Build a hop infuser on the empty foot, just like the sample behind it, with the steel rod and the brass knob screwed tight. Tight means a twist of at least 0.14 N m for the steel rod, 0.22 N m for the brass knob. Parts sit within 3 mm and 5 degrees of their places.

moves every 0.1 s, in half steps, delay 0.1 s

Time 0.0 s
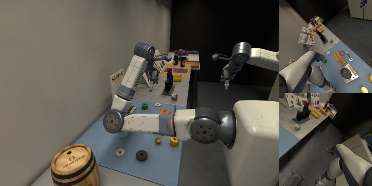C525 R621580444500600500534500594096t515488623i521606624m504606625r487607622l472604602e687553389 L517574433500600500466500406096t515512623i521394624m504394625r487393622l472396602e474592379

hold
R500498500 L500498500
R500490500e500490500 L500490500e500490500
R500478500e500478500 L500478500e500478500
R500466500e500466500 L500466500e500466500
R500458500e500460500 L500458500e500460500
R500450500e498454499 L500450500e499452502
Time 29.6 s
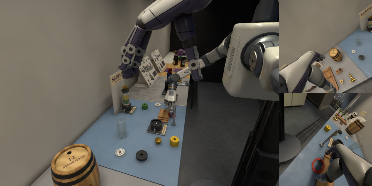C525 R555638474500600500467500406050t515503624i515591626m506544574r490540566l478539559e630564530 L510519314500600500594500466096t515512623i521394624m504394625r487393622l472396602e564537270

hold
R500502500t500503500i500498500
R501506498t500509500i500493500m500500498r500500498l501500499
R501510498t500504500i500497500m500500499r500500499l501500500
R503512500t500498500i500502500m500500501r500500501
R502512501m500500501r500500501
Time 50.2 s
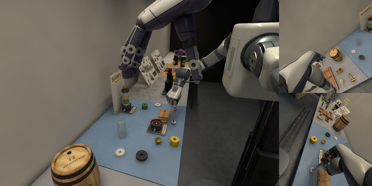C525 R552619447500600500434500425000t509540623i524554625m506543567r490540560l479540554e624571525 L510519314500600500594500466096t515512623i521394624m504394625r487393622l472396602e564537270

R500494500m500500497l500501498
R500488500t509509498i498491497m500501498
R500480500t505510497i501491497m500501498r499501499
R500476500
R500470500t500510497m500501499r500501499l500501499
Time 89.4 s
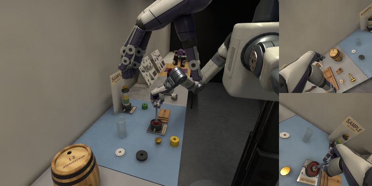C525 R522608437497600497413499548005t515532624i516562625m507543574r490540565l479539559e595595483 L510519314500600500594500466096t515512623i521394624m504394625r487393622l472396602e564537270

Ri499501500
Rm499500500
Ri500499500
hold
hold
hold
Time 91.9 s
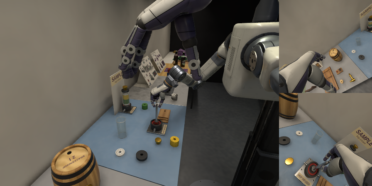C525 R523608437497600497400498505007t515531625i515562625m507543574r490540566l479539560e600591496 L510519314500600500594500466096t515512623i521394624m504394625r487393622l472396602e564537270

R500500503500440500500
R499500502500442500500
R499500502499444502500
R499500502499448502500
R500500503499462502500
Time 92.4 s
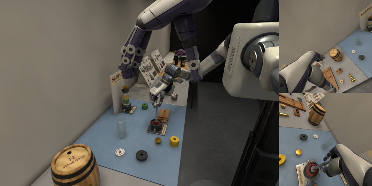C525 R523608438498600497410497456007t515531625i515562625m507543574r490540566l479539560e601583507 L510519314500600500594500466096t515512623i521394624m504394625r487393622l472396602e564537270

hold
R500500500500494500500
hold
R500500500500500500500
hold
hold
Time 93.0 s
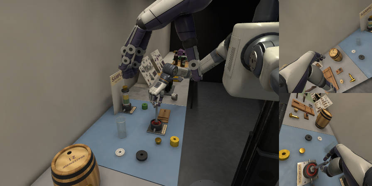C525 R523608438498600496415497448007t515531625i515562625m507543574r490540566l479539560e601582509 L510519314500600500594500466096t515512623i521394624m504394625r487393622l472396602e564537270

Rt500506500i501495500
hold
Rt500506500i500495500
Rt500500499i500495500
R500500500t500505498i500497499
Rt501510497i502492497m500500498r500500498l500501498
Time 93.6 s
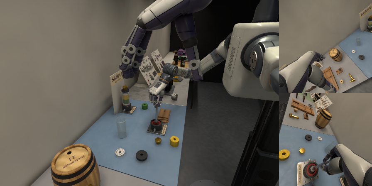C525 R523608438498600496415497448002t515534625i516557626m507543574r490540566l479539560e601582509 L511519314500600500594500466096t515512623i521394624m504394625r487393622l472396602e564537270

Rt501515496i502488495m500500497r500500497l500500497
Rt501515495m500500497
Rt501512496i501491496m500500497r500500497l501500497
Rt501508498i501494498m500500497r500500497
Rt501506498i501496498m500500497l501501498
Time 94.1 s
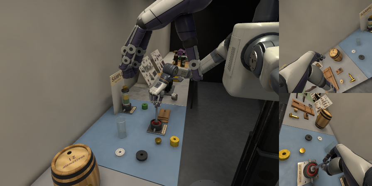C525 R523608438498600496415497448000t515536624i516557625m507544570r490540562l479539555e601582509 L511519314500600500594500466096t515512623i521394624m504394625r487393622l472396602e564537270

Rm500500497r500501497l500501498
Rm500500497
Rm500501498
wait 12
R500500500500502500500
R500500500500510500500
R500500500500518500500
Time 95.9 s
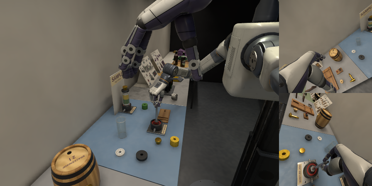C525 R523608438498600496413497451000t515536624i516557625m507545566r490541559l479540553e601582508 L510519314500600500594500466096t515512623i521394624m504394625r487393622l472396602e564537270

R498500499500522500500
R500498500500524500500
R500498500500524500500
R500500500500522500500
R500500500498522499500
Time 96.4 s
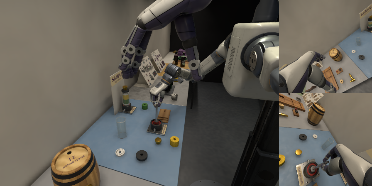C525 R523608438498600496405497469000t515536624i516557625m507545566r490541559l479540553e602586505 L510519314500600500594500466096t515512623i521394624m504394625r487393622l472396602e564537270

R500500500498522499500
R500500500501522498500
R500500500501522498500
R500500500500524500500
R500500500500524500500
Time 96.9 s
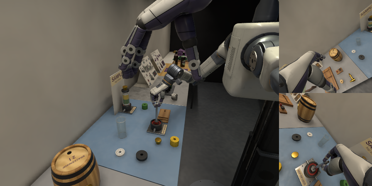C525 R523608438498600496401497489000t514536624i517557625m507545566r490541559l479540553e601589500 L510519314500600500594500466096t515512623i521394624m504394625r487393622l472396602e564537270

R500500500500522500500
R500500503500522500500
R500500503500522500500
R500500500501524498500
R500500500501524498500t502506499i500493499r500501499
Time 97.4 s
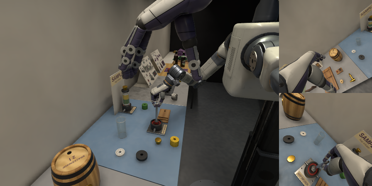C525 R523608438497600497400498509000t515537624i517557625m507545566r490541559l479540553e600592495 L510519314500600500594500466096t515512623i521394624m504394625r487393622l472396602e564537270

R500500500500522500500t501504499i500495499m500500499l500501499
R502500501500522500500l500501500
R502500501500522500500t501506499i501494498
R500500500501524498500t501507498i501493497r500501499l500500499
R500500500500524497500t501508498i501491497m500500499r500501498
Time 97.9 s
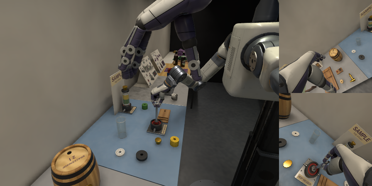C525 R522608437497600497404498529000t516538624i516556625m507545565r490542558l479541553e599594488 L510519314500600500594500466096t515512623i521394624m504394625r487393622l472396602e564537270

R500500500498522499500t501508497i501490496m500500498
R502500501500520500500t501509497i502489496l500501499
hold
hold
R502500501500500500500i501489496
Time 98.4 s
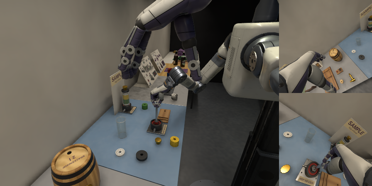C525 R522608437497600497409498542000t516540623i517555625m507545563r490543556l478542551e597596484 L510519314500600500594500466096t515512623i521394624m504394625r487393622l472396602e564537270

R502500501500506500500
R502500501500514500500t500509497
R500500500500520500500
R501500498500516500500t499508497
Rt499509497
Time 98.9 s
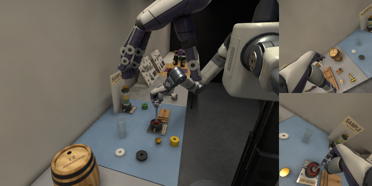C525 R522608437496600497415498552000t517542623i517553624m507545563r490543556l478542551e596597480 L510519314500600500594500466096t515512623i521394624m504394625r487393622l472396602e564537270

hold
hold
hold
Re516518469
Rt499503498i501496498m500500502r500499502l500499501e532532435
Rt498495500i499504500m499499507r500496504l501498505e525522453
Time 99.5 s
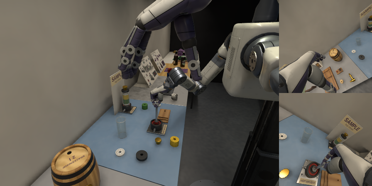C525 R522608437497600497415499552000t517543623i517553624m507545563r490543557l478542551e598599476 L510519314500600500594500466096t515512623i521394624m504394625r487393622l472396602e564537270

Rt498489501i499508501m499499509r500499505e522518456
R502500501t498489502i499509502m500500508r500499504l500499504
R500498503500500500500i499508501m500500505r500500503
Rt500498500r500500502l500500502
R498500499i499500500r500500502
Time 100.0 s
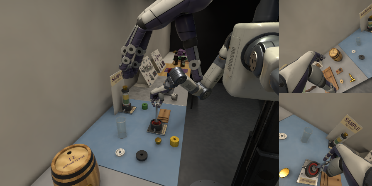C525 R522608437497600497415499553007t515531625i516563625m506544574r490540563l478540557e601601471 L511519314500600500594500466096t515512623i521394624m504394625r487393622l472396602e564537270

Ri500499500r500500502l500500502
Rr500500502
Rr500500502
Rl501499501
hold
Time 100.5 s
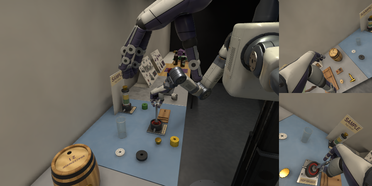C525 R522608437497600497415499552006t515532624i516562625m506543574r490540566l479539559e601601471 L510519314500600500594500466096t515512623i521394624m504394625r487393622l472396602e564537270

hold
R500500503501488498500t500495500i500504500
R500502506503476497500t500494500i500506500
R501502508503472497500i499505500
R499502507503472497500t500496500i499504500
R500500506503472497500
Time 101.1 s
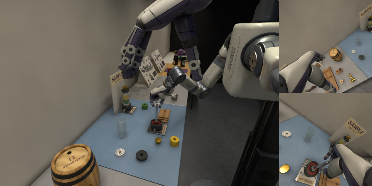C525 R522608438499600498408500539014t515526624i515567625m506543574r490540566l479539560e602600476 L510519314500600500594500466096t515512623i521394624m504394625r487393622l472396602e564537270

R500500506503470497500
R502500504501466498500
R502500501500460500500
R502500501500446500500
R500500500500432500500
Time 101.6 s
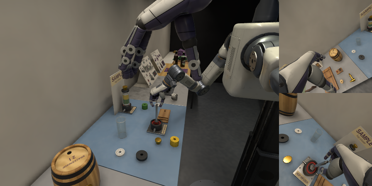C525 R522608439501600500400501508017t515525624i515569625m506543574r490540566l479539560e603598485 L510519314500600500594500466096t515512623i521394624m504394625r487393622l472396602e564537270

R499500502500424500500e501466569
R499500502500422500500
R500500503498422499500
R500500500497422500500
R500500500497422500500
